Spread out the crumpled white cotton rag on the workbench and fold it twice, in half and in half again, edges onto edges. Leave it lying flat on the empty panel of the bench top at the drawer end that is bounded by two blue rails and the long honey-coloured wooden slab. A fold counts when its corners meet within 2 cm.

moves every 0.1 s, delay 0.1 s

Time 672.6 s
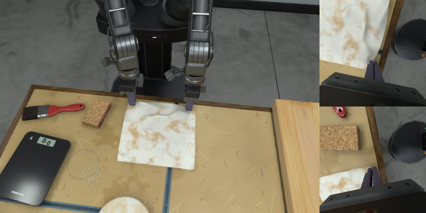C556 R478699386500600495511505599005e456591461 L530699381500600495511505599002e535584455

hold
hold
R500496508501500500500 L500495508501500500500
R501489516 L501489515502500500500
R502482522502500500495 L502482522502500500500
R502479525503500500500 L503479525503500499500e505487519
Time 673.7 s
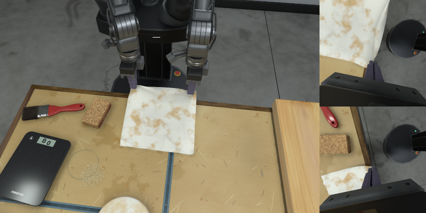C556 R479689399500600499511501599002e453582470 L532689393500600500511500599002e539577465

hold
hold
hold
R498493491499500500500 L499492492
R498486481498500500500 L498485481499500500500
R497482475498500499500 L497482474
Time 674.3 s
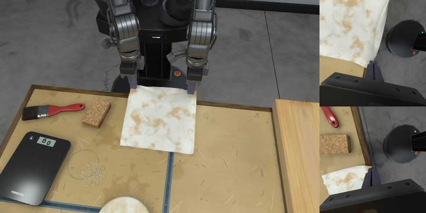C556 R479688397500600499511501599002e453583470 L532688391500600500511500599002e539577465

R497480471497500499500 L497480470499500500500
R496480467496500499500 L496480468498500500500
R496483465496500499500 L496483466497500500500
R496490464496500499500 L496490464497500500500
R497498463495500499500 L496498463497500500500
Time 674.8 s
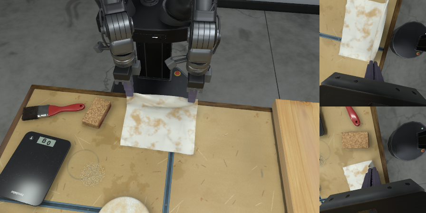C556 R477678380502600494511506599002e453588463 L530678374500600497511503599002e535582456

R497506463495500499500 L496506464497500500500
R497512465495500499500 L496512465497500500500
R497516467496500499500 L497516466496500500500
R497518468496500499500 L497518468496500500500
R497516474496500500500 L497516474497500500500
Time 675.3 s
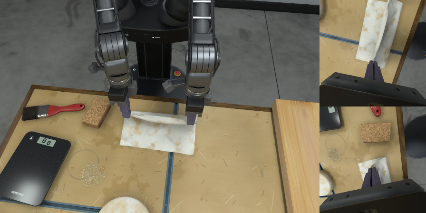C556 R476682360503599487511512599002e455602451 L529682354500600493511507599002e531596442

R498512481497500500500 L497512481497500501500
R499506490 L499506491
L500501498499500500500
R499499502499500500500
R499499502
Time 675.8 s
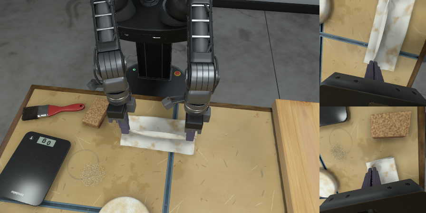C556 R475688350504599484511516598002e455613444 L528688344499599490511510599002e531605435

hold
hold
R499503499 L499502499
R499508497499500499500 L499508496499500500500
R499512495 L498512493
